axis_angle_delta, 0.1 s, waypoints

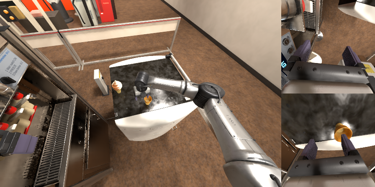R 559 -109 1064, 0 0 -100, 0 -100 0, 71. L 316 305 1362, 0 0 -100, 0 -100 0, 94. Head -14 57. Camera 228 -17 1635, 52 -13 -84, -25 -97 0

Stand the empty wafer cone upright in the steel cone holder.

right position: -0.4 -3.4 -0.8; rotation: 0.22 0.89 0.40 0.1; gripper: 8.2
left position: 0.0 0.0 0.0
head: 0.9 -0.5
